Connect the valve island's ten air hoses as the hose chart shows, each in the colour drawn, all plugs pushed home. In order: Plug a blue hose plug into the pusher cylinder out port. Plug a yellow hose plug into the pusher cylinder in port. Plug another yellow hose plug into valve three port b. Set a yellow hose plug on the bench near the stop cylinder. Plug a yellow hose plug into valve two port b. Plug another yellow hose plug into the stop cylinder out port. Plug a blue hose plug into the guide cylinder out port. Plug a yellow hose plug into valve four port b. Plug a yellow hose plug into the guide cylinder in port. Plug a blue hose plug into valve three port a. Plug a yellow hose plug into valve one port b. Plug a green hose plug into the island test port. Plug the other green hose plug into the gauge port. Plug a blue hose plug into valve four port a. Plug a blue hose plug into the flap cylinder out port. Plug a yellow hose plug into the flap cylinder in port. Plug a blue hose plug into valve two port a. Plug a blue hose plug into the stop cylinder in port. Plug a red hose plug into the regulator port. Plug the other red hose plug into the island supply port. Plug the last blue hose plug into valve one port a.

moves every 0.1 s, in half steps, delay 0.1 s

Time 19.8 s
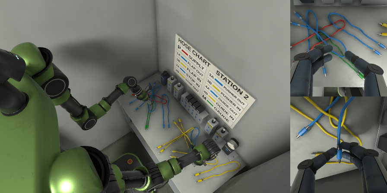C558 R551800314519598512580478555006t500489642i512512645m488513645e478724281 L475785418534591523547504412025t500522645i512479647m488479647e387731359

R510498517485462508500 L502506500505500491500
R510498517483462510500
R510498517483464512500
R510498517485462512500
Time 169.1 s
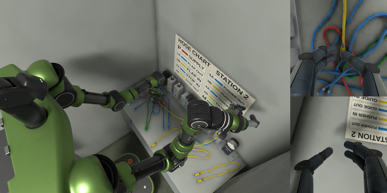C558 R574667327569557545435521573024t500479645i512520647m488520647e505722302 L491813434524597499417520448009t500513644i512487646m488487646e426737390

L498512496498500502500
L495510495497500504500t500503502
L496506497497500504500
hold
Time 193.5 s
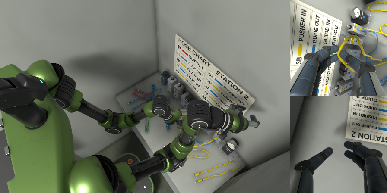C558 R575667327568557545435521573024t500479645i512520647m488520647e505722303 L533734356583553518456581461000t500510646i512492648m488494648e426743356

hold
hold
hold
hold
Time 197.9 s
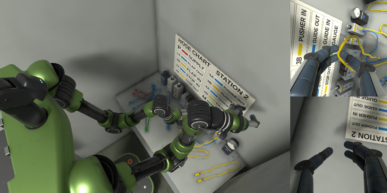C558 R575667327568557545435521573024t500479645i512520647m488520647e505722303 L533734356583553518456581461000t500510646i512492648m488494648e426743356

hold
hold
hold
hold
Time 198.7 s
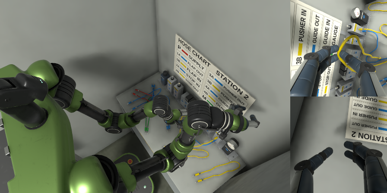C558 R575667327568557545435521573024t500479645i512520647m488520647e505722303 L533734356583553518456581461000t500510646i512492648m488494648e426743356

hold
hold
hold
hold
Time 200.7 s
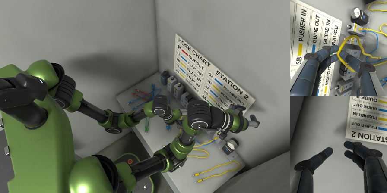C558 R575667327568557545435521573024t500479645i512520647m488520647e505722303 L533734356583553518456581461000t500510646i512492648m488494648e426743356

hold
hold
hold
hold
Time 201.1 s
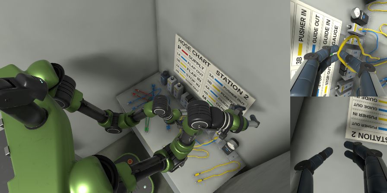C558 R575667327568557545435521573024t500479645i512520647m488520647e505722303 L533734356583553518456581461000t500510646i512492648m488494648e426743356

hold
hold
L496494502505502495500
L495488509511502493500
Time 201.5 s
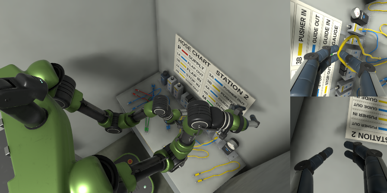C558 R575667327568557545435521573024t500479645i512520647m488520647e505722303 L533733356583552518457582462000t500510646i512492648m488494648e426743356

L491476521521504489500
L487466538529506490500
L484466552533508492500
L483472561536508496500
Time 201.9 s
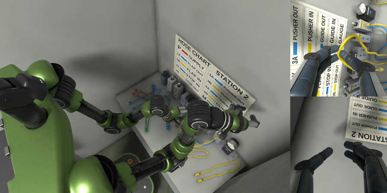C558 R575667327568557545435521573024t500479645i512520647m488520647e505722303 L532729361587545521460588474000t500510646i512492648m488494648e424744356

L484484568536506499500
L485494574537506505500
L488502580533506510500
L490504580532506512500
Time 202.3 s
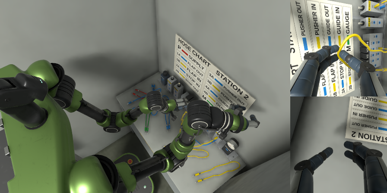C558 R575667327568557545435521573024t500479645i512520647m488520647e505722303 L529727374588540526459591497000t500510646i512492648m488494648e423745358

L490506580528506515500
L492508578528506517500
L497516573527506523500
L504528566525506525500
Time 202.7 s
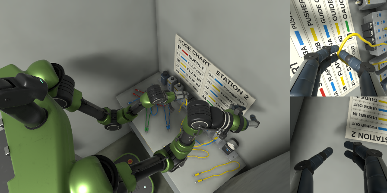C558 R575667327568557545435521573024t500479645i512520647m488520647e505722303 L528728388585543530451586515000t500510646i512492648m488494648e423745362

L509544555520506528500
L508558545513504527500
L488562536507502523500
L465558527500502516500
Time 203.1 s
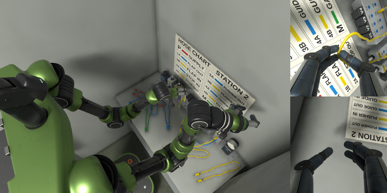C558 R575667327568557545435521573024t500479645i512520647m488520647e505722303 L530737398578553532438574526000t500510646i512492648m488494648e427743364

L443548515497500510500
L430538505
L423532498
L423530496498500502500
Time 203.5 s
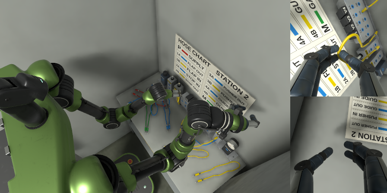C558 R574667327568557545435521573024t500479645i512520647m488520647e505722303 L520746401575558532434571526000t500510646i512492648m488494648e420746365

L425532497499500504500
L427536497497500504500
L429542499497500506500
L432546501495500509500
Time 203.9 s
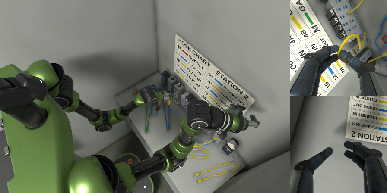C558 R575667327568557545435521573024t500479645i512520647m488520647e505722303 L505753400573561530432569525000t500510646i512492648m488494648e404751363

L432548502493500511500
L432550502493500511500
L434550502491500511500
L438552502492500513500
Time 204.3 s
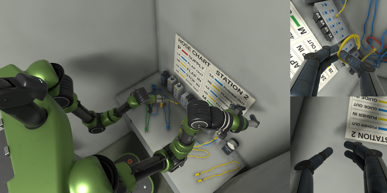C558 R574667327568557545435521573024t500479645i512520647m488520647e505722303 L495761401570566528428566522000t500510646i512492648m488494648e396752361

L439552500492498513500
L439554498492500515500
L441554499492500515500
L442556501490500515500
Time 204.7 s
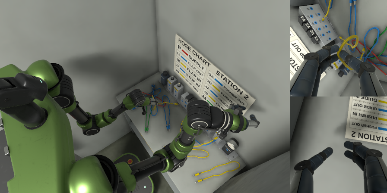C558 R574667327568557545435521573024t500479645i512520647m488520647e505722303 L484771401564573524423561519000t500510646i512493648m488494648e387753359

L444558501490500515500
L446558501490500515500
L448558502490500515500
L448558504490500517500
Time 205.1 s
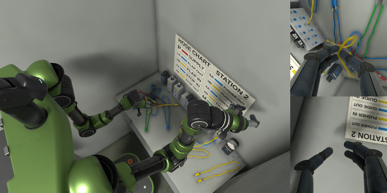C558 R574667327569557545435521573024t500479645i512520647m488520647e505722303 L473784401555581519417553515000t500510646i512493648m488494648e380752356

L450560504488500518500
L452560504488500518500
L452562502488498520500
L454562502488498520500
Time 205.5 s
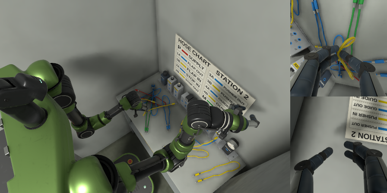C558 R574667327568557545435521573024t500479645i512520647m488520647e505722303 L465794402547587513412546511000t500510646i512493648m488494648e378752355

L458558501488500518500
L466550500490500515500
L474538499493500511500
L480526500495500509500
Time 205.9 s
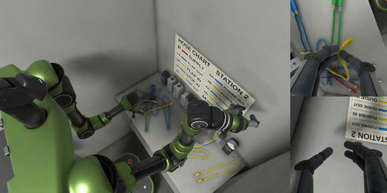C558 R574667327569557545435521573024t500479645i512520647m488520647e505722303 L458804402537592507407537508000t500510646i512493648m488494648e378752354

L488514500
hold
hold
L498500498
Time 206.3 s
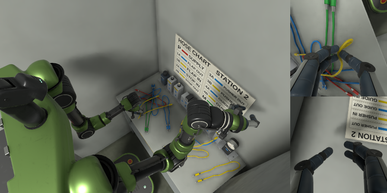C558 R574667327569557545435521573024t500479645i512520647m488520647e505722303 L456807402535594505406534508000t500510646i512493648m488494648e378752354

hold
hold
hold
L498502500t500486493i500510495m500510494
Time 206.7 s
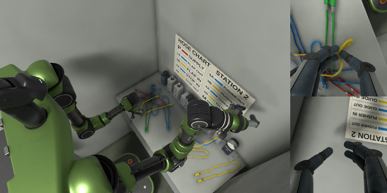C558 R574667327569557545435521573024t500479645i512520647m488520647e505722303 L456807402535594505406534508000t500510646i512493648m488494648e378752354

L498506500t500491496i500506497m500505496
Lt500506499i500493499m500492499
Lt500518499i500481499m500481499
Lt500524499i500476499m500476499
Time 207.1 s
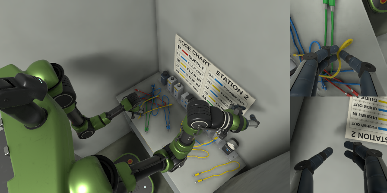C558 R574667327569557545435521573024t500479645i512520647m488520647e505722303 L456808403535594505406534508004t500511645i512490647m488490647e378752354

Lt500518500i500482500m500482499
Lt500507500i500492500m500492500
L500498498t500502500i500497500m500497500
L496488499504506500500i500499500
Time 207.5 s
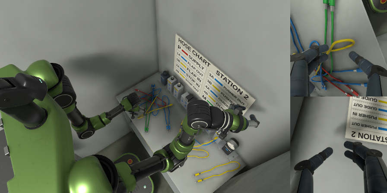C558 R574667327569557545435521573024t500479645i512520647m488520647e505722303 L456808403535594505406534508044t500531645i512471646m488470646e378752354

L494476497506512501500t500502500i500497500m500498500
L490462499511522505500m500498500
L492454503513530506500
L495462509513536510500
